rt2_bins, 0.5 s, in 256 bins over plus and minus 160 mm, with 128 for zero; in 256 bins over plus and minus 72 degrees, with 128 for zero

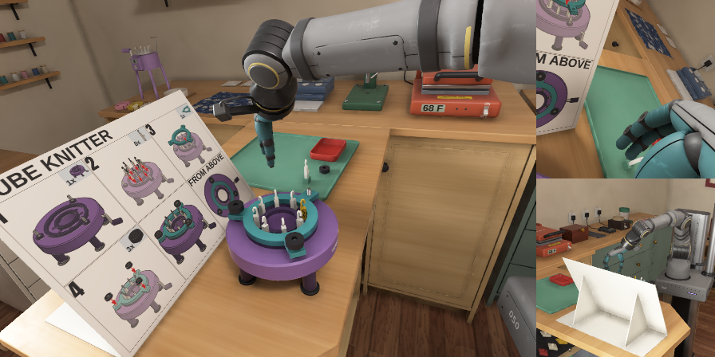R 567 -188 171, 0 0 -100, 32 -95 0, 38, tips 12 14 104, 18 65 105, 4 65 105. Base. Camera 439 299 425, 23 -82 -52, -97 -20 -11

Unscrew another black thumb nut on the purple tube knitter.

0 154 176 108 128 128 107 134 128 128 128 128 128 128 128 128 128 128 128 128
